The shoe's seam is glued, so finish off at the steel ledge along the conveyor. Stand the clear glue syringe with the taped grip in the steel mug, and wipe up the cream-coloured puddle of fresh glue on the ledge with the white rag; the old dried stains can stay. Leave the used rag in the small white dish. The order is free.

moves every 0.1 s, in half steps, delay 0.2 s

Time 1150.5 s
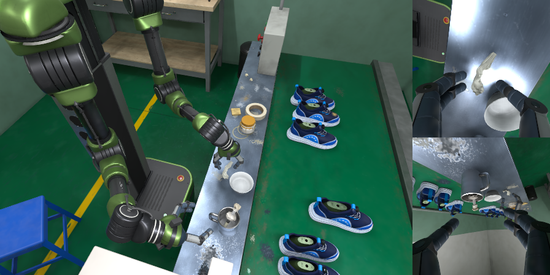C549 R491684324565557550439500579079t500451645i512548647m488548646e408675385 L521719397500600500599500488051t500535645i512466647m488466646e454673470

L501500502501500497500t500498500i500502500m500502500
L504502502499500496500t500490498i500508499m500507499
L506502501t500495500i500505500m500505500
L506504501498500494500i500505500
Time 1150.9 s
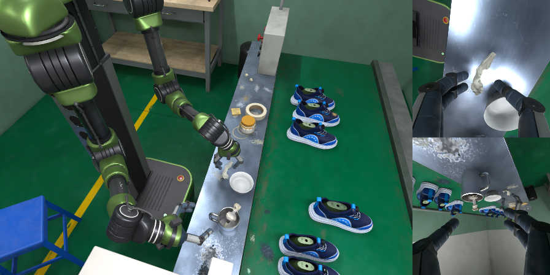C549 R491684324565557550439500579079t500451645i512548647m488548646e408675385 L521719397501600500599499488043t500531645i512470647m488470646e454673470

L507506500500500493500t500498501i500504501m500504501
L507508500499500491500t500495499i500504499m500503499
L507508500499500491500t500487496i500510497m500510497
L507510500499500491500t500500501i500501500m500501500
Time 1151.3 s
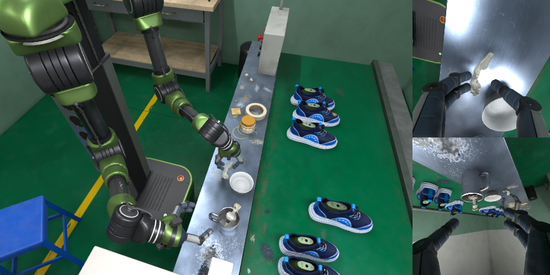C549 R491684324565557550439500579079t500451645i512548647m488548646e408675385 L522720397504600500599496488032t500525645i512476647m488475647e454673470

L507510500499500491500t500504501i500498501
L507512500499500491500t500506502
L507512500
L506510501498502494500
